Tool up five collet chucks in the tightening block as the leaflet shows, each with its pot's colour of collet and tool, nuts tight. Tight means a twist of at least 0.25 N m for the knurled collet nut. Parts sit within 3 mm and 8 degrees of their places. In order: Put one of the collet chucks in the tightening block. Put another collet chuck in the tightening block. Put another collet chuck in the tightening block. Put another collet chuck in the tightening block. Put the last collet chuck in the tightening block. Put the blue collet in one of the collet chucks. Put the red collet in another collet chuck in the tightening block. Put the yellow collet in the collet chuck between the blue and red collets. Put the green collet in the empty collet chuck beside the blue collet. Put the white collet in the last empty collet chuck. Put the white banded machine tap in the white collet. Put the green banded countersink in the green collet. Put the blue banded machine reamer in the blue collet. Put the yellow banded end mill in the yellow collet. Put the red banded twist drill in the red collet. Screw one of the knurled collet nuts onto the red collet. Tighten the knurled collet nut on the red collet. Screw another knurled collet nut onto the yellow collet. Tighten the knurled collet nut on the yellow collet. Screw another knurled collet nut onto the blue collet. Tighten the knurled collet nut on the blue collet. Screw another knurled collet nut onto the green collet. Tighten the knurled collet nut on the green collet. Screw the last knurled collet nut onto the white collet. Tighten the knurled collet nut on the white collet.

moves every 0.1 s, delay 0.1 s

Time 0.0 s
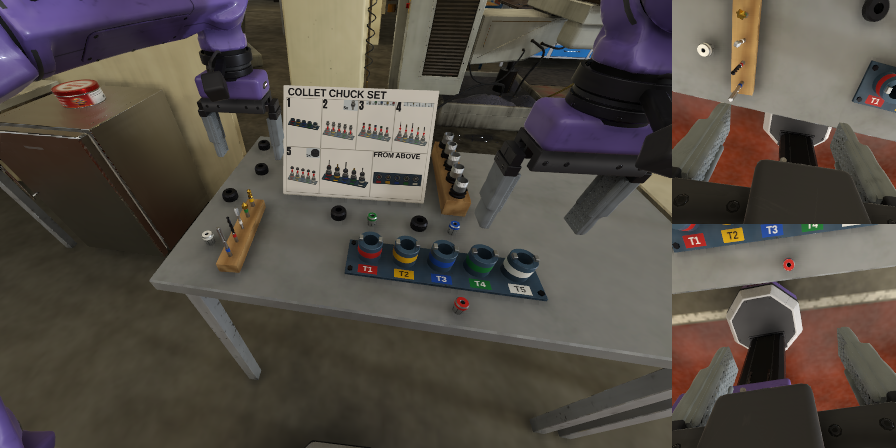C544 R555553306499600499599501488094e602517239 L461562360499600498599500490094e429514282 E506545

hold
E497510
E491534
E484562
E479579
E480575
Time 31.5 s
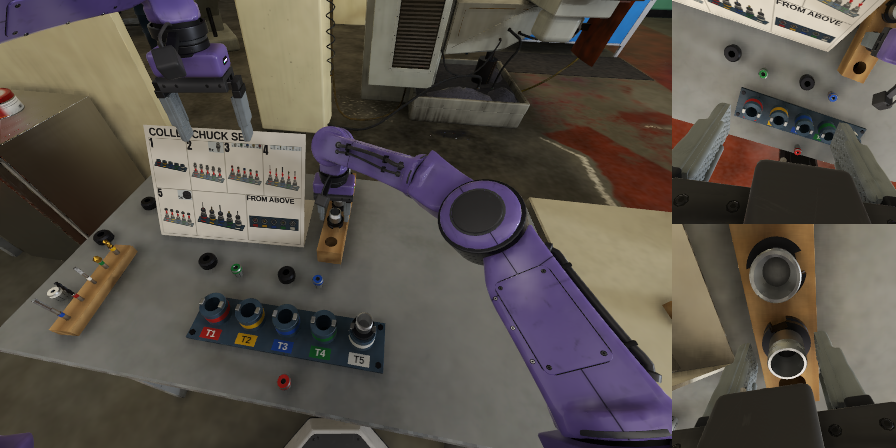C548 R499631374499600499599500487053e545562306 L449561357500600498600500500094e424513276 E500549

R500499500500500500460
R500500500500500500460
R499500499500499500490
R499500499500499500490
R499500499500500500490
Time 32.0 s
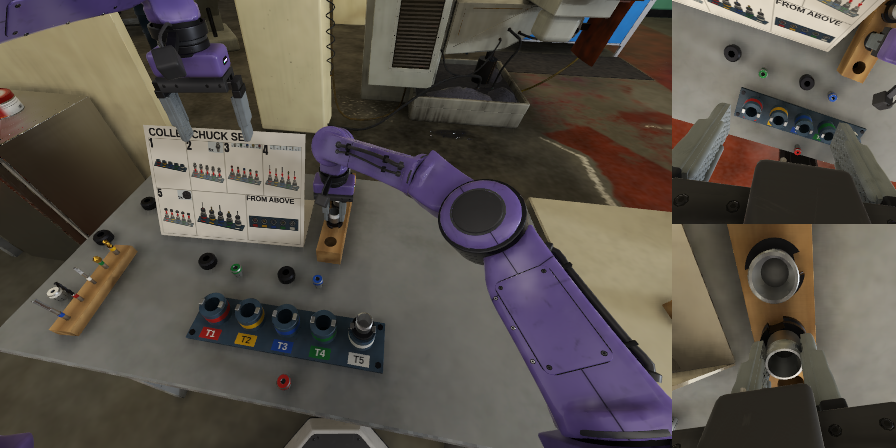C548 R499631374499600499599501487031e545562306 L449561357500600498600500500094e424513276 E500549

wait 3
R499496500
R499492500
R499484500
R499476500
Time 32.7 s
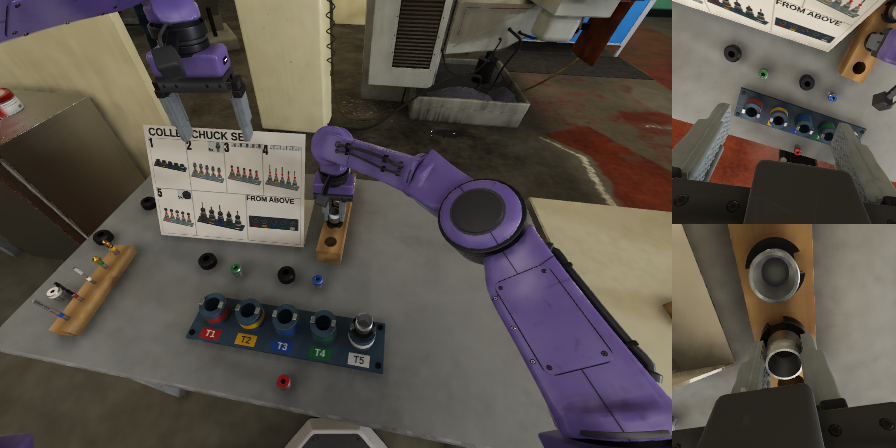C548 R499630374500600499599500487031e545562305 L449561357500600498600500500094e424513276 E500549

R500467500500500501500
R500461500e502487497
R501453500
R501450498500499500500
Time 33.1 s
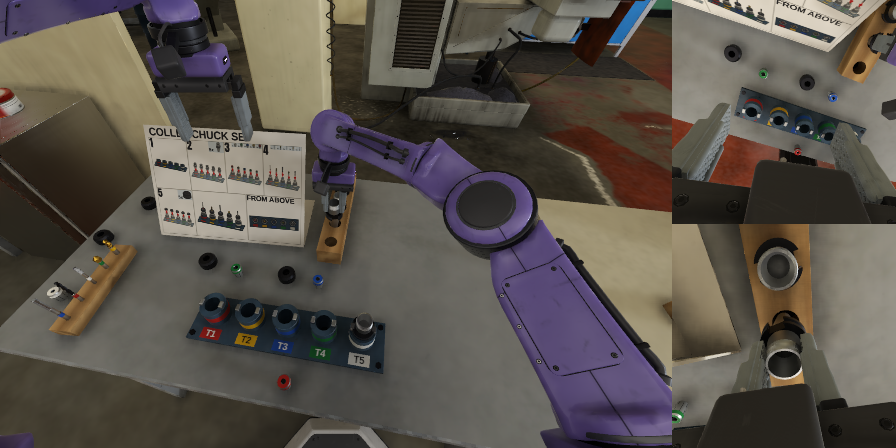C548 R499621374499600499599501487031e545558305 L449561357500600498600500500094e424513276 E500549

R501454487500496500500
R500464473500493500500
R501477459500489500500
R501487450500486500500e541466490
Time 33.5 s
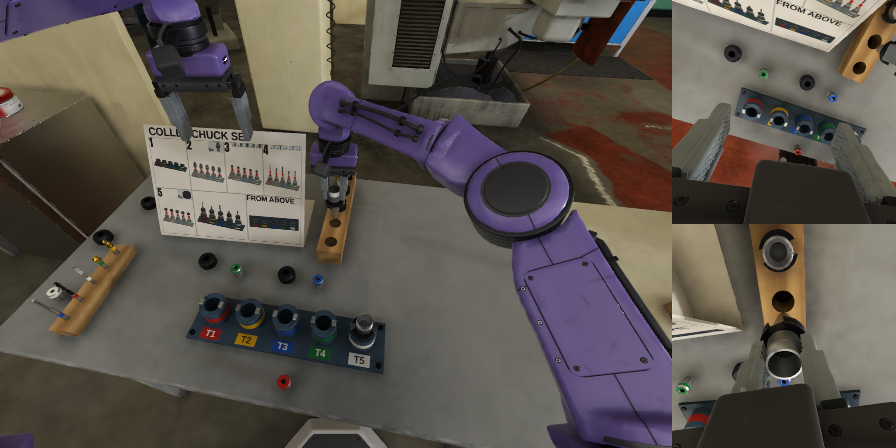C548 R499609371499600499600501490031e548551303 L449561357500600498600500500094e425513276 E500549

R501494447500482500500
R499497448499479500500
R497498453499478500500
R496498457499477500500
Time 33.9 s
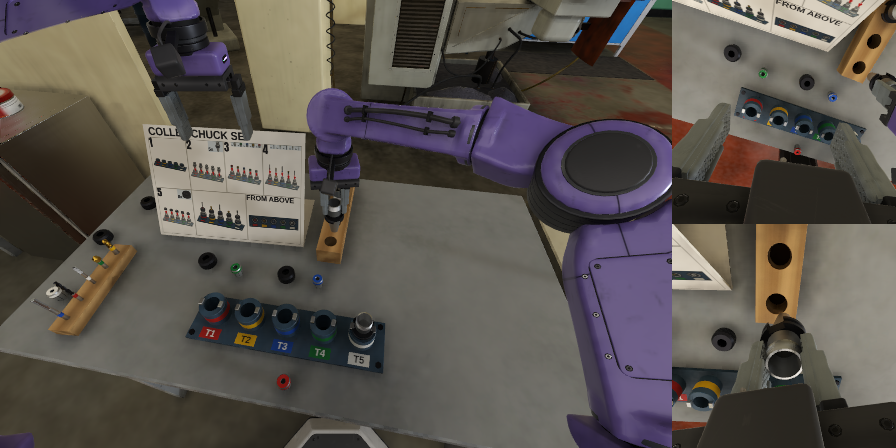C548 R499606355499600499599501510031e559540300 L449560357500600498600500499094e424513276 E500549

R496498459500477500500
R497498461500476500500e519494495
R497499461500476500500
R497500462499476500500
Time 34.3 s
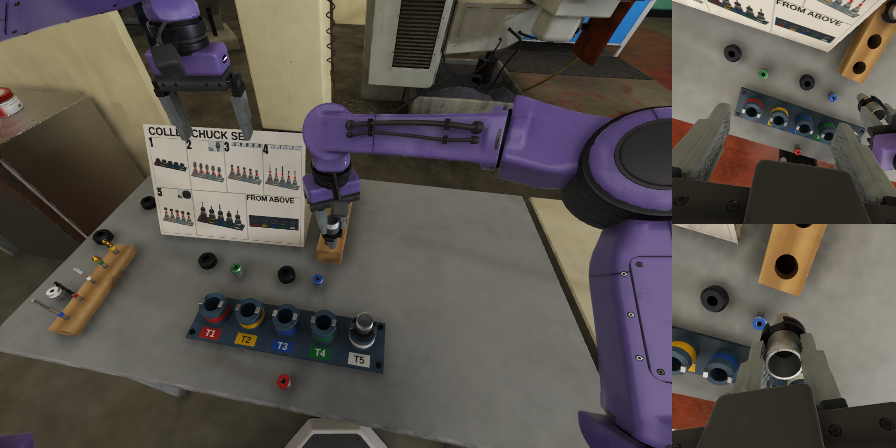C548 R498606343499600499594501534031e566536297 L449560357500600498600500500094e425513276 E500549

R496500461499476500500
R495499462500477500500
R495499461500477500500e510499498
R495499462500477500500
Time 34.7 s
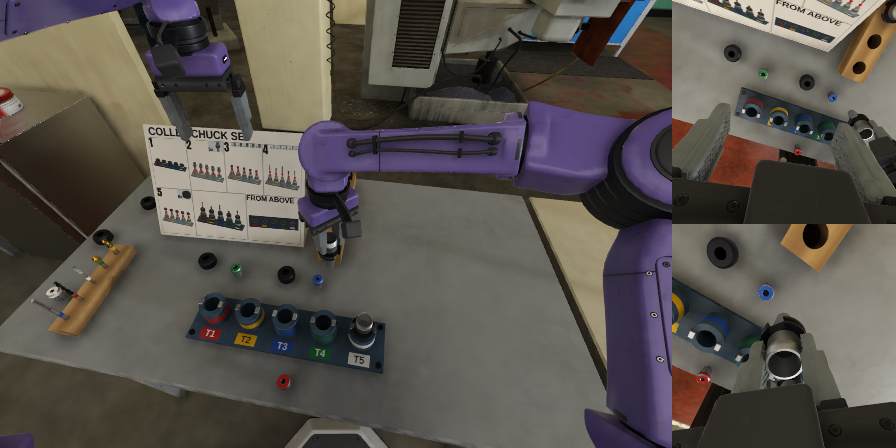C548 R496606331500600499582501557031e570536296 L449561357500600498600500500094e424513276 E500549

R495500462500476500500
R495500462500476500500
R496500463500477500500
R497499463500478500500e505502500
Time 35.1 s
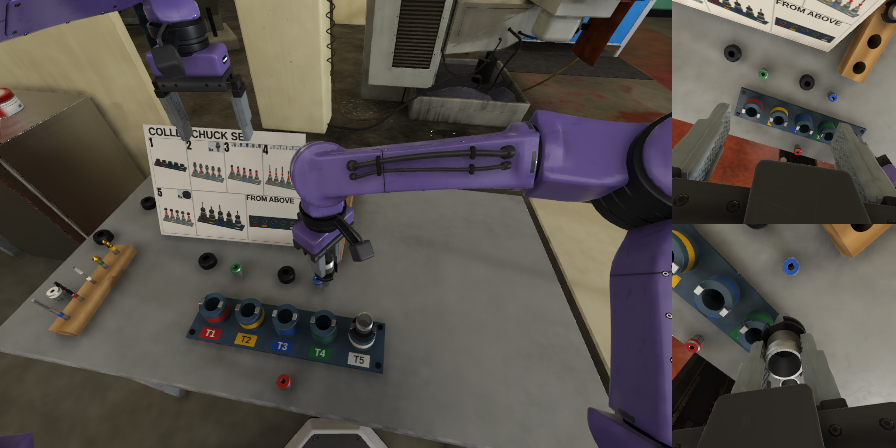C548 R494607320500600499565501576031e572536296 L449561357500600498600500500094e424513276 E500549

R497500466500480500500e504503501
R497500469499481500500
R497504474499484500500
R497508479499487500500
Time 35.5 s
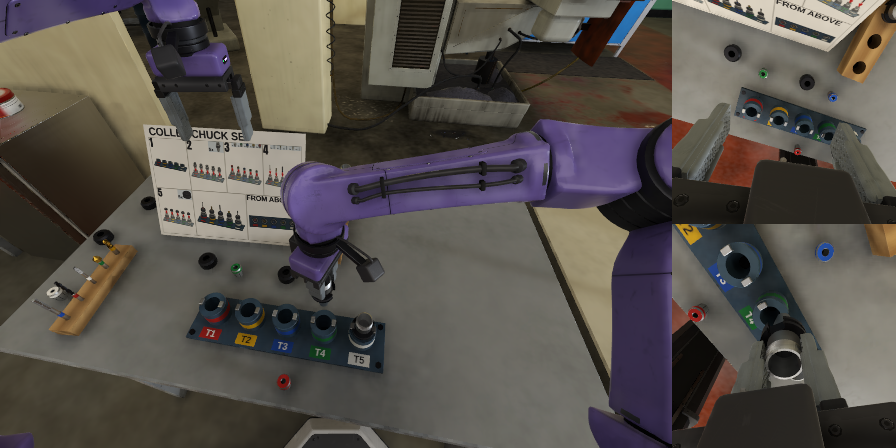C548 R493607309500600499547501588031e574536296 L449561357500600498600500500094e424513276 E500549

R498512486500491500500
R499514492
R500513496
R500511498
